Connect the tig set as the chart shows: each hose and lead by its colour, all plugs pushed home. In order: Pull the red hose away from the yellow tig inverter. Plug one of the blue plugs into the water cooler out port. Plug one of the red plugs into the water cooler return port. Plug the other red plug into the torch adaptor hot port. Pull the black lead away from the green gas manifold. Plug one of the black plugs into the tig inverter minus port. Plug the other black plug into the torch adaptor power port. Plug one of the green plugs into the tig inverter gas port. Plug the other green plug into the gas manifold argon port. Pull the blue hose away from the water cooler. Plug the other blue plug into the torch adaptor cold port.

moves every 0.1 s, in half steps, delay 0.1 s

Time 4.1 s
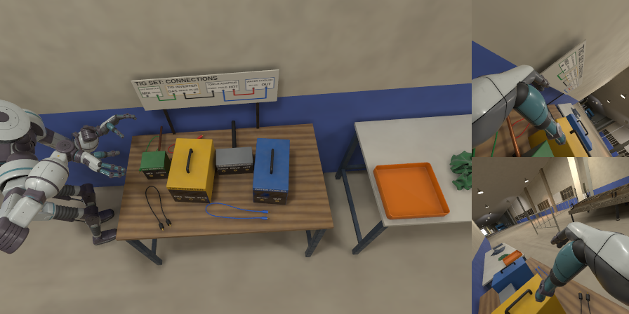C559 R333824439581552528544478413119t521486652i530630654m506630655e253789339 L309873531594502465465508407119t521513652i530370654m506370654e181964549

hold
Ri499500500m500498500
Ri497500500m500476498
Ri494500500m501446482
Ri493500499m502434454
Rm502453449
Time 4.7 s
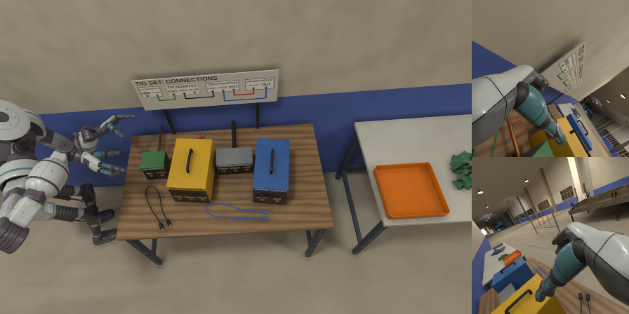C559 R333824439581552528544479413101t521486652i525629653m506587644e253789339 L309873531594502465465508407119t521513652i530370654m506370654e181964549

Rm502480464
hold
Rm500498492
Rm500500494
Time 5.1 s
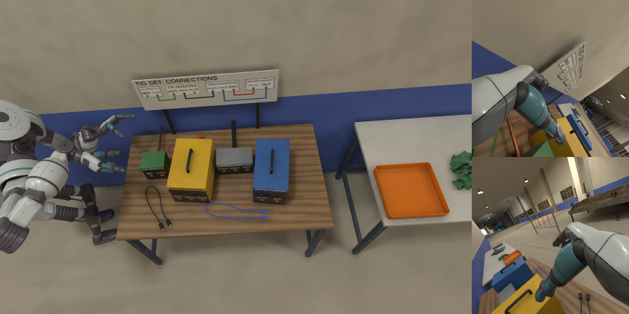C559 R333824439581552528544479413083t521486652i522626654m508554599e253789339 L309873531594502465465508407119t521513652i530370654m506370654e181964549

R502500501
hold
hold
R500498500
hold
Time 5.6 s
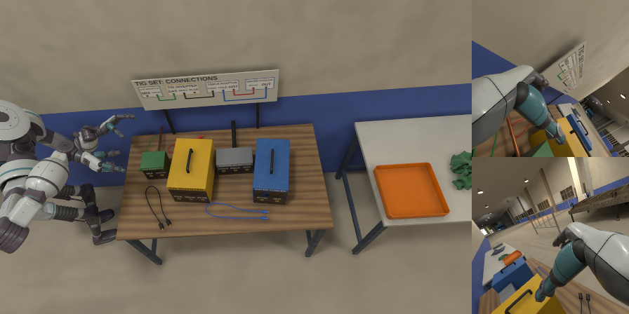C559 R333824439581552528544479413083t521486652i522625654m508554593e253789339 L309873531594502465465508407119t521513652i530370654m506370654e181964549

hold
hold
R500498500 L500498500e498500487
R498488499e501494498 L500486500e496500437
R497472498e500482496 L498470499501500498500e494492394
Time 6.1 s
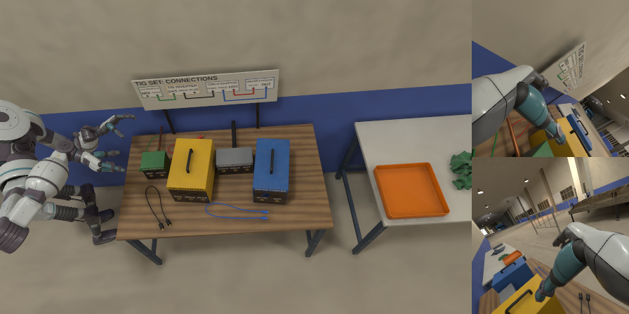C559 R333824439581552528544478413083t521486652i522625654m508554593e253789339 L309873531594502465465508407119t521513652i530370654m506370654e180964548

R498456496501500498500e498466496 L499456497e495474378
R498444496e494454499 L498446499e502458382
R496438500e491450499 L497438501e507448392
R497442501500500500500e491448499 L499442502e504446412
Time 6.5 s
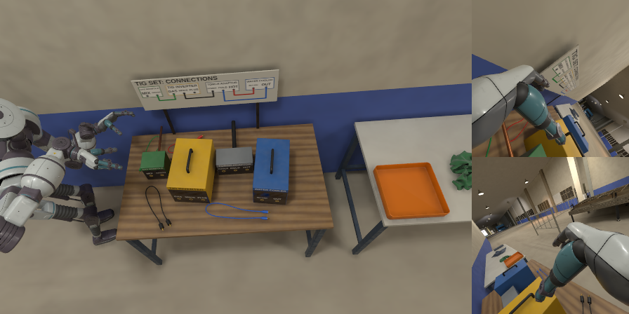C559 R332815438581551528544478413083t521486652i522625654m508554593e252782338 L308863530593502464464509407119t521513652i530370654m506370654e181959526

R497450501501500498500e490444501 L500450500501500498500e497444432
R498456499e490444501 L500458500e489446444
R498454499e489444503 L498454499e491444445
R498452499e489442503 L497452501498498499500e494440445
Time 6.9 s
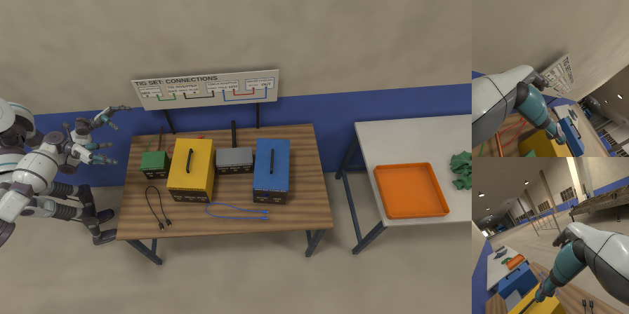C559 R332803438582550529544479413083t521486652i522625654m508554593e250771338 L308852530593501464464510407119t521513652i530370654m506370654e181948511

R498456499e488440504 L500456500e492440448
R500462500e487440506 L500464500e489442449
R502466501e489442507 L500466500e490440443
R505478503499500502500e491446511 L502480501501500503500e486442442
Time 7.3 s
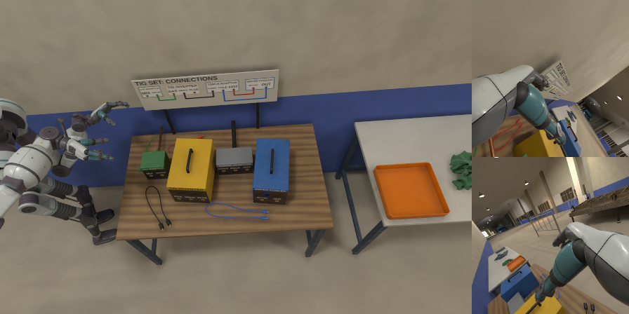C559 R331795438582550528544478413083t521486652i522625654m508554593e247758339 L308843530594500465465509407119t521513652i530370654m506370654e180935500

R507494504498500503500e497458512 L503496502500500504500e483452443
R510508503e506484509 L503512502e490472452
R506512501 L502514501
R503504499501500503500 L503506499499500502500
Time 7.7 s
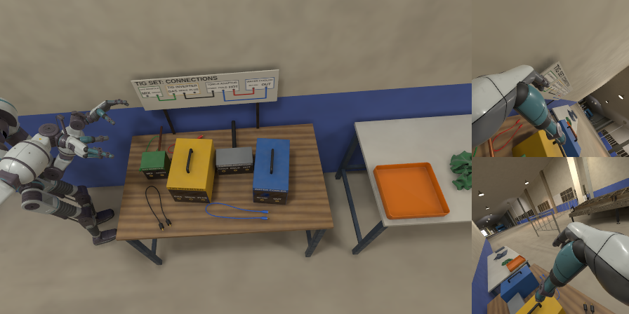C559 R333791439581551528544478413083t521486652i522625654m508554593e247749342 L308840531593502464464508407119t521514652i530370654m506370654e176925489

hold
hold
hold
R499498497
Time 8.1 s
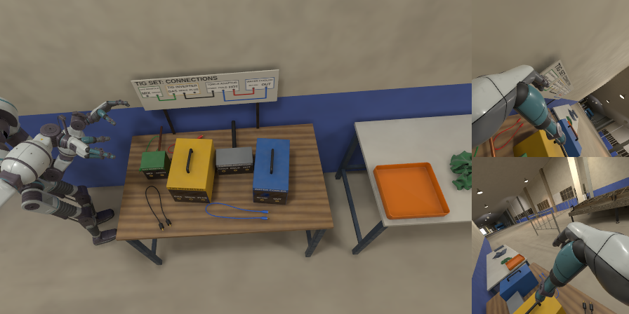C559 R333792439580552528544479413083t521486652i522625654m508554593e247750342 L309841531593502464464508407119t521514652i530370654m506370654e177925488

R505498489
R509500477500504500500
R512502465502506501500
R514504454502506504500e483522471
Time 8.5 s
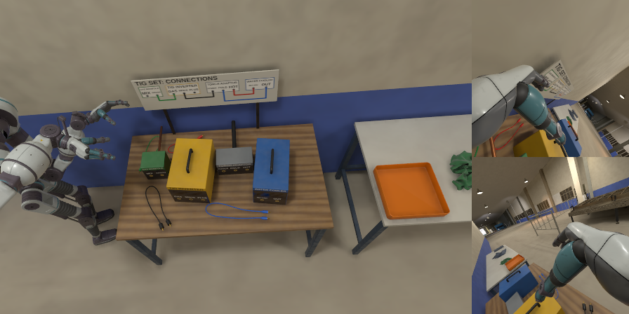C559 R334792437581552527543479412083t521486652i522625654m508554593e247752340 L309841531593502464464508407119t521514652i530370654m506370654e177925488

R517506445502508504500e480526467
R518508436502510504500e481534463
R521516431503510507500e481544458
R521520426503510507500e479550457
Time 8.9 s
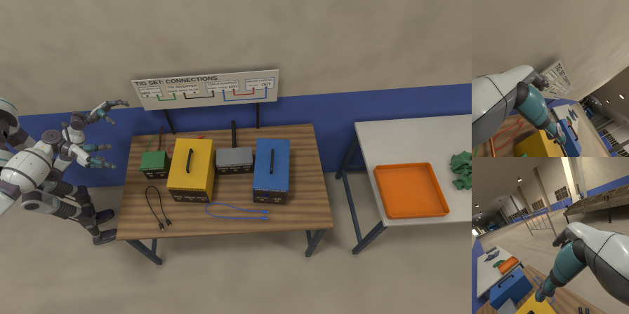C559 R337794425581554524539482410083t521486652i522625654m508554593e243758333 L309841531593502464464508407119t521514652i530370654m506370654e177925488

R523528423504510509500e479556457
R523536420505510510500e480568455
R522542422505510510500e484574457
R521554426506508513500e486580461
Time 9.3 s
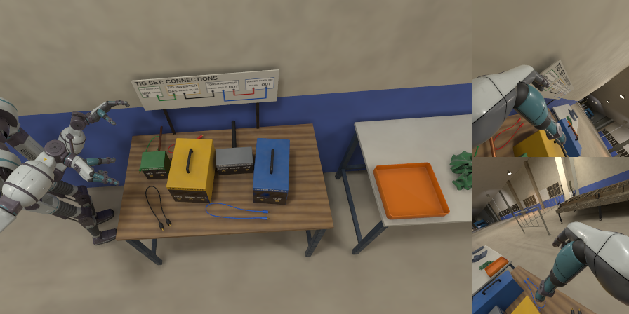C559 R342800409578559520534487407083t521486652i522625654m508554593e239771324 L309841531593502464464508407119t521514652i530370654m506370654e177926488

R522564434506506513500e489582468
R524572442508504514500e493588473
R524576453507502516500
R521584466507500516500
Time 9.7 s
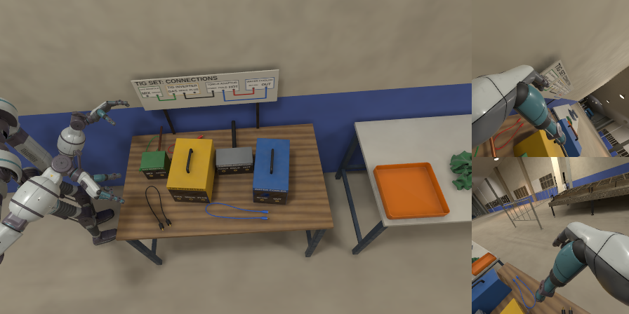C559 R346814395573566521531495405083t521486652i522625654m508554593e236789316 L309841531593502464464508407119t521514652i530370654m506370654e177925488

R521592480507498516500
R522592495509494517500e516592500
R522590511506492518500e516586508
R519590526506490518500e527594517
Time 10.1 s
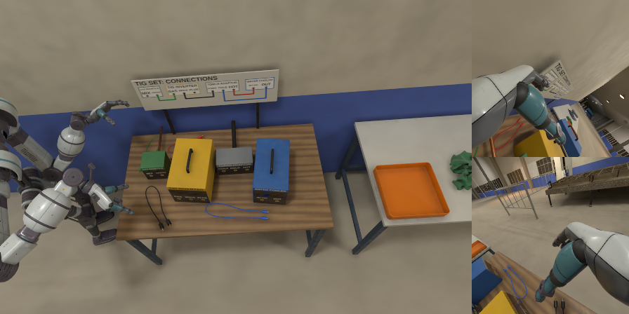C559 R351833391563573526534505406083t521486652i522625654m508554593e238810314 L309841530593502464464508407119t521514652i530370654m506370654e177925488

R519592542505486515500e532594524
R521580550504484512500e532584529
R518582560503484514500e536578533
R517568569504484512500e540568538
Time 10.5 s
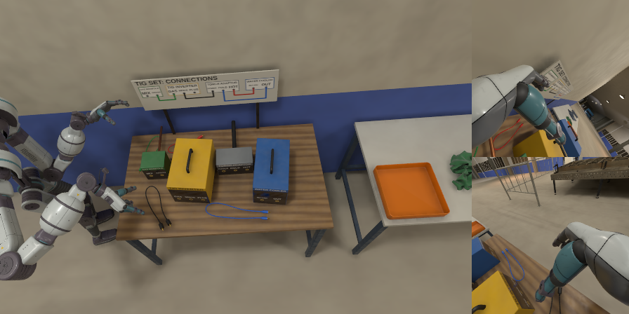C559 R354852399551579535542512410083t521486652i522625654m508554593e244830318 L309841531593502464464508407119t521514652i530370654m506370654e177925488

R513560576503482511500e539562540
R512554577502482508500e538554542
R510546576500482507500e534546540
R507540574501482505500e533540539
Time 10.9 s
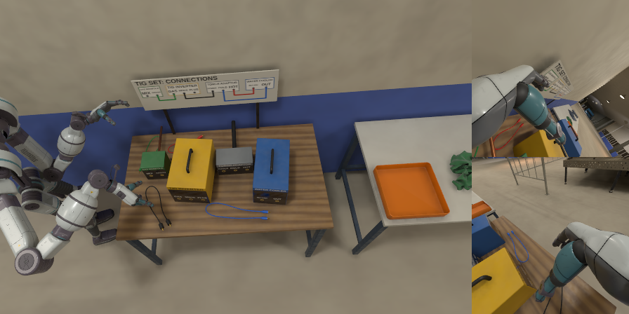C559 R357865415540582542551518416083t521486652i522625654m508554593e253843327 L309841531593502465464508407119t521514652i530370654m506370654e177925488

R505534569501484505500e529534536
R502528562500486504500e527528533
R503518553501488503500e522520530
R502518543501490503500e519516523
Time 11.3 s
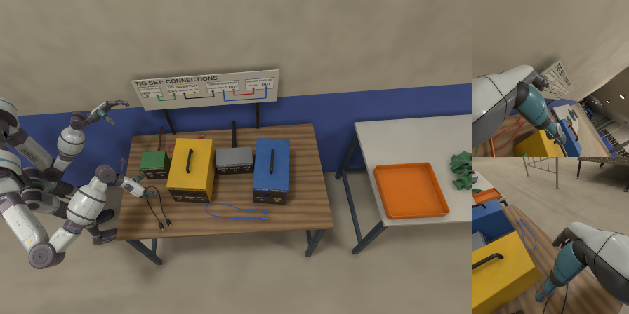C559 R358872430531583546560520423083t521486652i522625654m508554593e260851335 L309841531593502464464508407119t521514652i530370654m506370654e177925488

R501510533500492500500e513510517
R499508521500496500500
R498500511500498500500
hold
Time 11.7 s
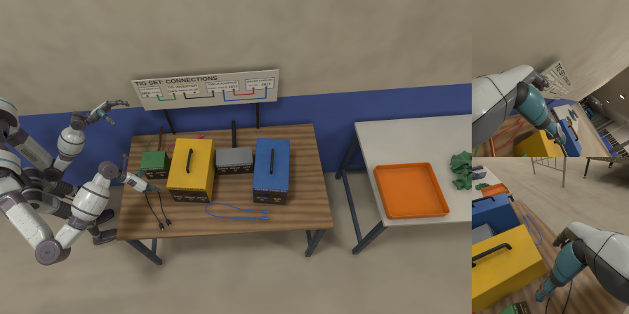C559 R358875438527584548564521426083t521486652i522625654m508554593e263854339 L309841531593502464464508407119t521514652i530370654m506370654e177925488

hold
hold
hold
R517496503503494499500t500503501i499496501 L498496492508500507500e506506529
R533490508507490497500t500506501i500493500 L497490482513502513500e512512561
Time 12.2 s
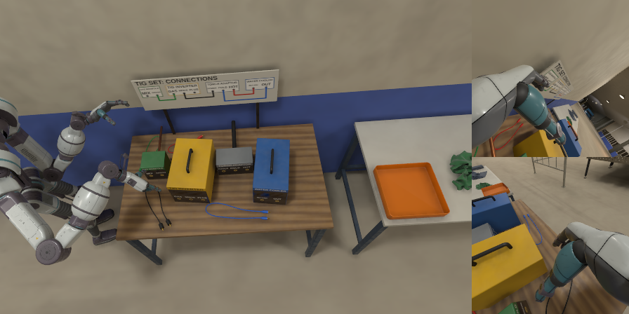C559 R358875438527584547565521427083t521486652i522625654m508554593e263854340 L309841531593502464464508407119t521514652i530370654m506370654e177925488

R545486511508486495500t500509501i500491500 L497486475519502519500e522510583
R553484513509484494500t500510500i500491499 L495486469523504523500e531504591
R556480513509484494500t500510500i500491500 L491494462524506526500e534500595
R550480514505486491500t500510500i500490500 L483508455522508530500e531498596
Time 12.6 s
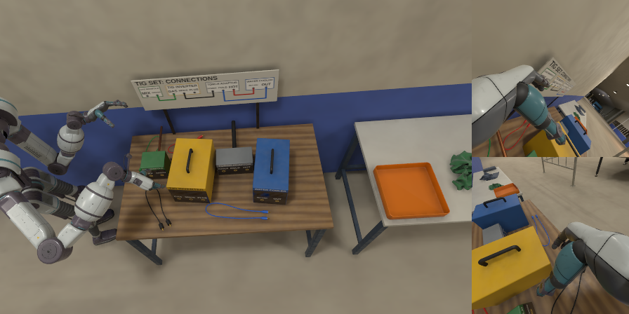C559 R366873441524581554572522434068t522496653i522614655m508554593e265854341 L308839526592518465462515409119t521514652i530370654m506370654e181927503

R543478514499492490500t500511500i500490495 L474526447518512532500e523496612
R533474515494498491500t500510499i501490489 L466540440513516533500e517490630
R522476513490502494500t500510494i502491484 L462556439507518535500e510484637
R514478515486504492500t501511487i502491486 L459564440503520534500e510478634
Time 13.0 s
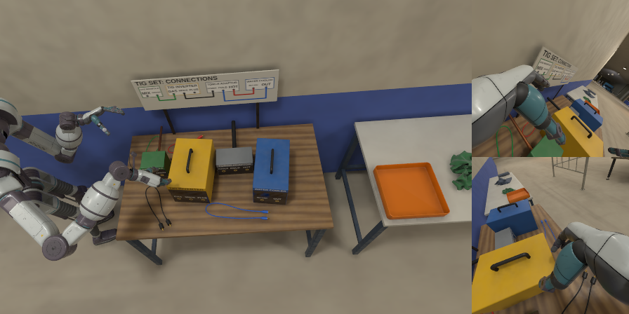C559 R376868443524580555577519439047t522509653i522600649m508554593e269855346 L302845514583542462452517414119t521514652i530370654m506370654e185926525

R510480511484508492500t502511482i502491492 L460568438501522533500e510472630
R505486510484510495500t502507486i502491497 L460570438502526532500e509464627
R505490508486510496500t501507492i501490499 L463566442501530529500e504468601
R505500508488508497500t500508498i501495500 L465564446502532527500e494482557
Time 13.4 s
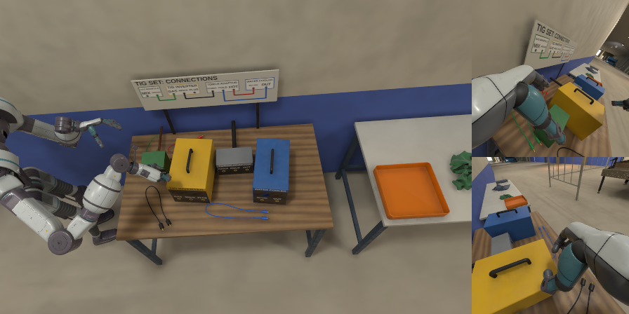C559 R378864446530584545575508434027t524523635i525588636m508554593e274855352 L293860501566559453438507422119t521514652i530370654m506370654e186921551

R501500503502498501500t500509500i501495500 L501500503499500502500
Rt500507500i500496500
Rt500507500 L498502499
Rt500498499
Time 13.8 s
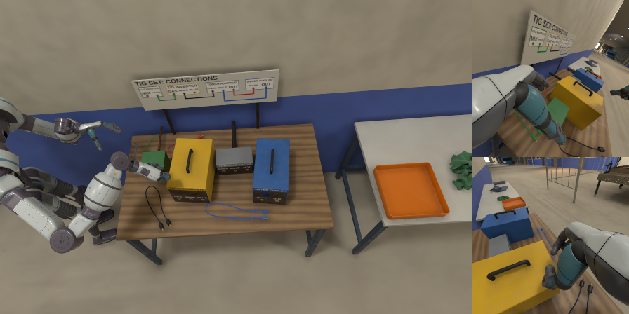C559 R379864446531584544574507434014t524533633i526580635m508554593e274855353 L292862499563561452436505423119t521514652i530370654m506370654e186921553

Rt500498499i500497499m500500497
Rt501500499i501496499m500500496
Rt501507498i502492497m500500496
Rt500500501i500502501m500500503
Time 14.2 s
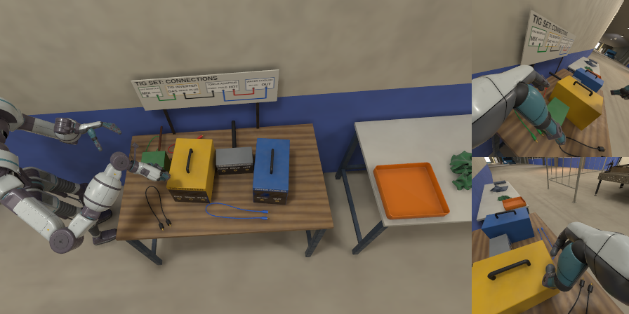C559 R378864446531584544574507434012t524533632i526577635m508554590e274855353 L292862499563561452436505423119t521514652i530370654m506370654e186921553

Rt499501501 B499499503
Rt499501502 B497496513
B494491527
R498500499t500502500 B490486543
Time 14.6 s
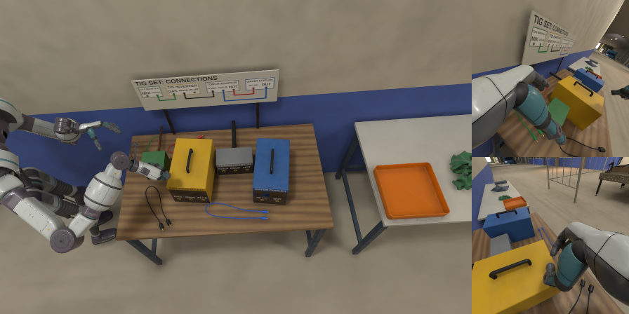C559 R378864448530584544575507435009t524536633i527578635m508554593e276855354 L291862500563561452437505422119t521514652i530370654m506370654e185921553

B487482555
B485479565
B484477571
B484476574
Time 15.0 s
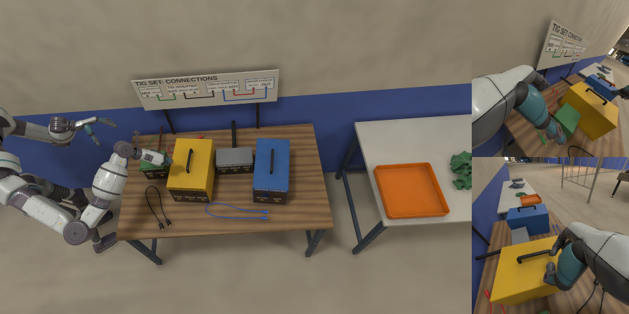C559 R377864473523584548584507447008t524538633i527578636m508554593e290855364 L283862511570561462449505414119t521514652i530370654m506370654e170921547

B484476573
B485477568
B487480560
B489484549
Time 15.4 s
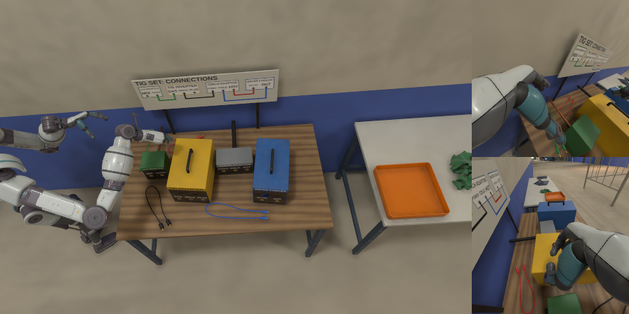C559 R370864506512584552594507466008t524538633i527578636m508554593e307855382 L270862524576561478469505405119t521514652i530370654m506370654e152921535

B492489536
B496494520
hold
hold
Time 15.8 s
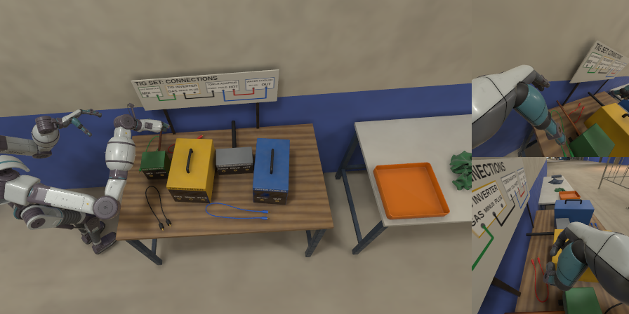C559 R363864523507584553597507476008t524538633i527578636m508554593e315855393 L262862529578561487480505402119t521514652i530370654m506370654e143921528

hold
hold
hold
R494512499496508500500
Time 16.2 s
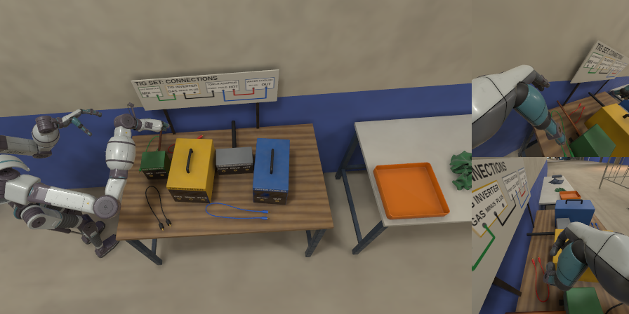C559 R363864523507584553597507476008t524538633i527578636m508554593e315855393 L262862530578561487480505402119t521514652i530370654m506370654e143921528

R488526497490516501500
R481538500486524503500
R479542499485528502500
R478546501482532503500
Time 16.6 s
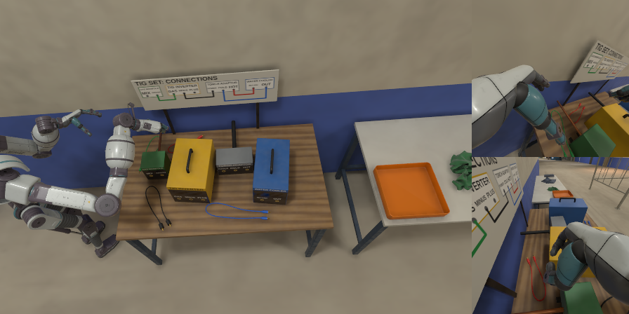C559 R361868522511587548594507466008t524538633i527578636m508554593e315857397 L262862529578561487480505402119t521514652i530370654m506370654e143921528

R482544503484534504500
R487542506484534504500
R489540510484532507500e495510570
R493536512485530505500e503486560
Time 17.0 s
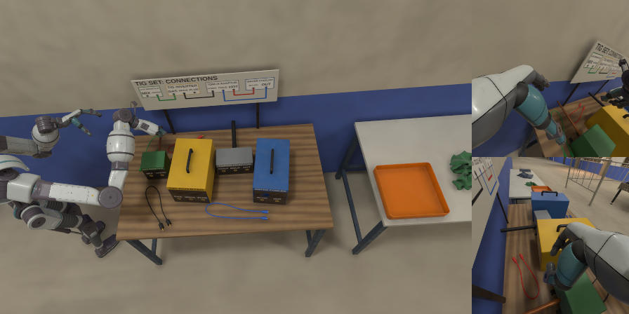C559 R358878522518592535583504445008t524538633i527578636m508554593e314862409 L262862529578561487480505402119t521514652i530370654m506370654e143921528

R495528516488528504500e519446549
R497530517490530505500e530412544
R502536515490532505500e528402550
R509548517491532506500e516422559
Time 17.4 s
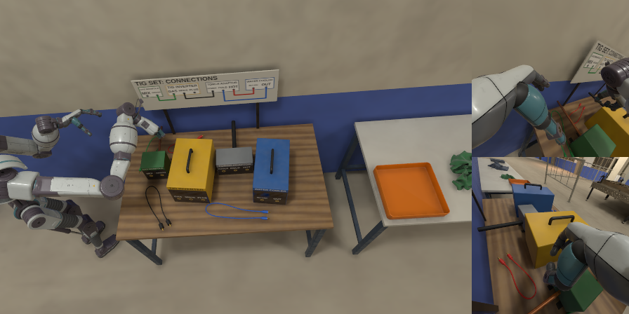C559 R357885525521595522569502428008t524538633i527578636m508554593e317853420 L262862530578561487480505402119t521514652i530370654m506370654e143921528

R511570521493530508500e497474563
R510588522497524505500e485518556
R509602520501514503500e482540538
R510600515505506499500e483542520
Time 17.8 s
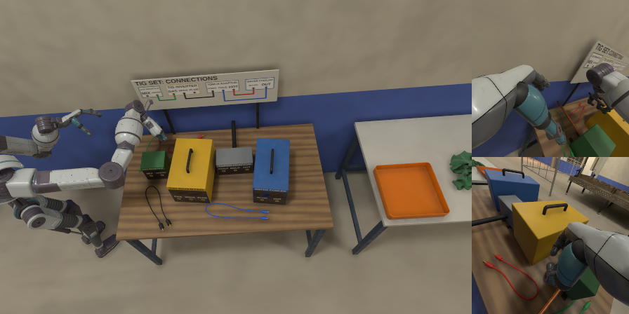C559 R359899528521597513552500415008t524538633i527578636m508554593e317845432 L262862530578561487480505402119t521514652i530370654m506370654e143920528

R508592510507500497500e486540508
R506578509507498497500e488534504
R506568506e489530503
R505550508504498498500e492522502
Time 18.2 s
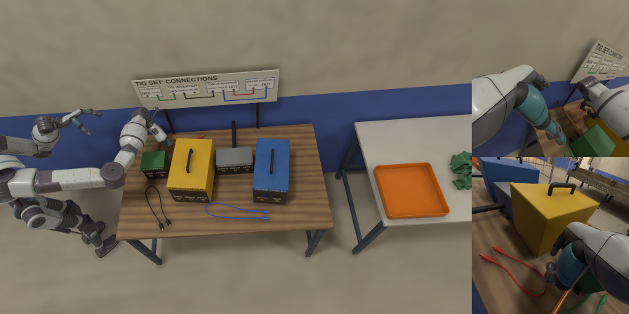C559 R361919531522596515550502413008t524538633i527578636m508554593e314853436 L262862529578561487480505402119t521514652i530370654m506370654e143921528

R502536504504498498500
R502522501
hold
hold
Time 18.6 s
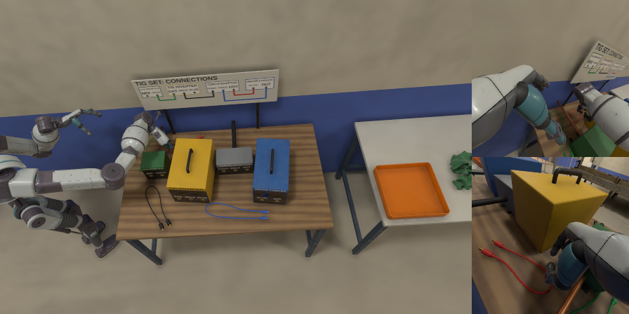C559 R361927532523596517551503414008t524538633i527578636m508554593e313857436 L262862530578561487480505402119t521514652i530370654m506370654e143921528

hold
hold
R503526499497502505500
R507550497494504513500
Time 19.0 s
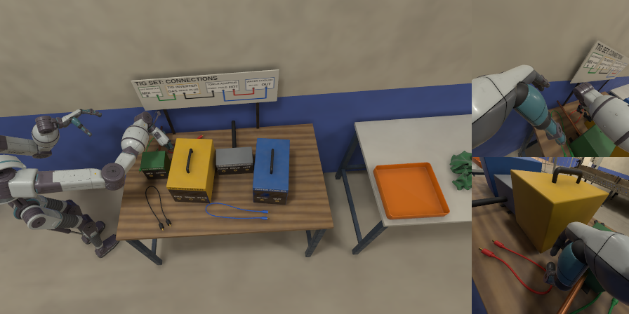C559 R361927532523596518551503414008t524538633i527578636m508554593e312857436 L262862530578561487480505402119t521514652i530370654m506370654e143921528

R508564495491506518500
R509558496490508520500
R508550495491508518500
R505542496494506517500e486506534
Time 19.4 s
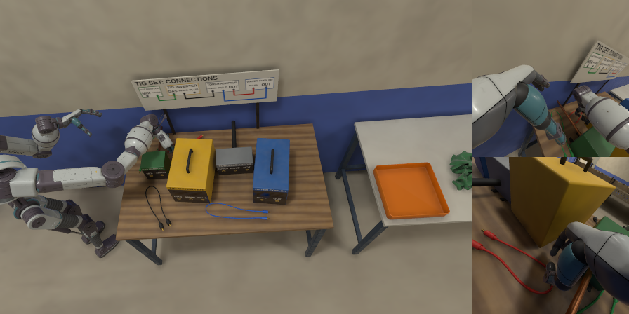C559 R363939531512599511547504412008t524538633i527578636m508554593e309861443 L262862530578561487480505402119t521514652i530370654m506370654e143921528

R505532496495504511500e489502526
R505528496498502508500e490504520
R501526498
R501524498
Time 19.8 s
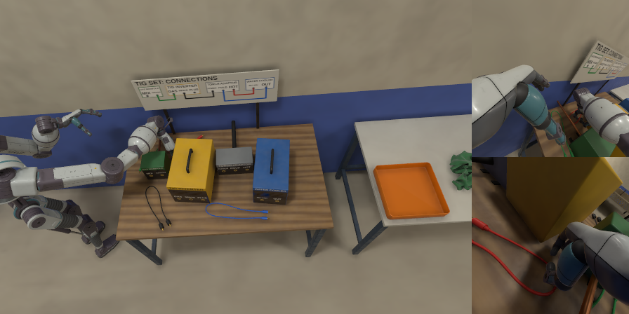C559 R363947530503600507543506410008t524538633i527578636m508554593e306862449 L262862530578561487480505402119t521514652i530370654m506370654e143921528

R500516500
hold
hold
hold
